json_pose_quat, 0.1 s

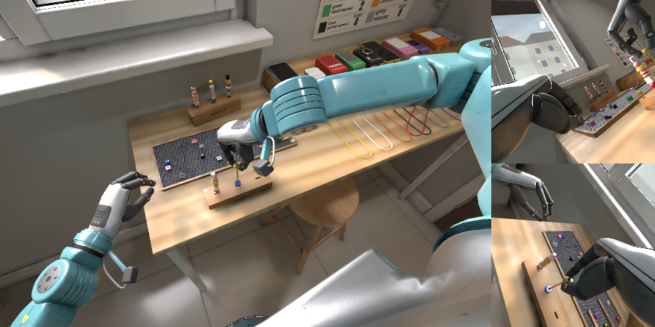R 447 -171 109, 0 0 -100, 91 42 0, 2, tips 15 34 124, 16 58 126, 6 44 67. L 519 21 55, 50 -64 -59, -54 30 -79, 2, tips 15 -38 124, 21 -55 125, 4 -56 125. Base. Camera 166 -36 522, 52 -29 -80, -49 -87 0
{"right": {"position": [0.447, -0.171, 0.109], "rotation": [0.000, -0.540, -0.842, 0.000], "gripper": 0.002, "thumb": [0.015, 0.034, 0.124], "index": [0.016, 0.058, 0.126], "middle": [0.006, 0.044, 0.067]}, "left": {"position": [0.519, 0.021, 0.055], "rotation": [0.093, -0.389, 0.801, -0.445], "gripper": 0.002, "thumb": [0.015, -0.038, 0.124], "index": [0.021, -0.055, 0.125], "middle": [0.004, -0.056, 0.125]}, "base": [0.000, 0.000, 0.000]}

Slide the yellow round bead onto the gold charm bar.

{"right": {"position": [0.448, -0.172, 0.105], "rotation": [0.001, -0.540, -0.841, 0.000], "gripper": 0.000, "thumb": [0.016, 0.039, 0.123], "index": [0.016, 0.054, 0.125], "middle": [0.006, 0.044, 0.068]}, "left": {"index": [0.021, -0.056, 0.125]}}
